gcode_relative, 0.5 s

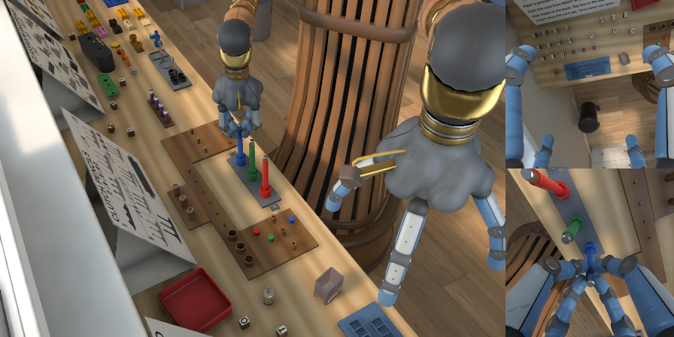R 431 -140 139, 0 0 -100, -24 -97 0, 18, tips 0 -18 179, 19 1 178, 0 19 179, -18 1 179. L 849 359 480, 0 0 -100, 0 -100 0, 195, tips 0 110 179, 110 0 179, 0 -110 179, -110 0 179. Camera 1302 361 1020, -61 -33 -72, -45 89 -2

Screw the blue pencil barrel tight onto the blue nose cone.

T1 G91 G1 X0.0 Y-0.3 Z0.8 A0.2 B-0.3 C52.2 S19.8
T1 M100 (index) -1.7 -1.2 0.7
T1 M100 (middle) 0.6 -1.2 0.4
T1 M100 (ring) 0.3 -1.0 1.0
